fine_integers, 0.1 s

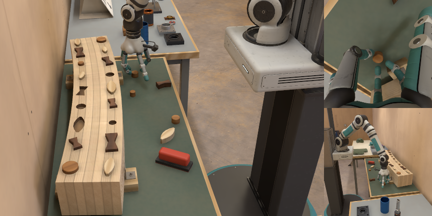R 468 -327 36, 0 0 -100, 100 0 0, 40, tips 0 -28 147, 111 -36 131, 17 23 147, -16 22 147, -112 -36 129. Base. Camera 580 1144 826, -13 -82 -56, -99 15 0
46797,-32683,3624,-22178,-22240,51,4007,0,-2776,14692,11137,-3610,13063,1699,2310,14669,-1632,2234,14688,-11235,-3629,12898,0,0,0

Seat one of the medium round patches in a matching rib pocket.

46856,-32746,2651,-22177,-22240,53,3115,0,-2224,14687,11317,-3663,12875,1342,1903,14665,-1329,1781,14686,-11210,-3637,12915,-2,-5,0
